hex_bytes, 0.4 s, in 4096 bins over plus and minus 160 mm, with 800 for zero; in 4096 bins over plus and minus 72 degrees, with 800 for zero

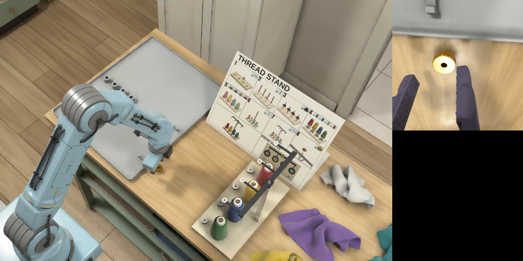R -92 1419 788, 0 100 -1, 44 0 90, 44. Base. Camera 1464, 2 84 54, 100 -2 0

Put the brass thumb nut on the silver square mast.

7E67FD8DE800800800636800800800
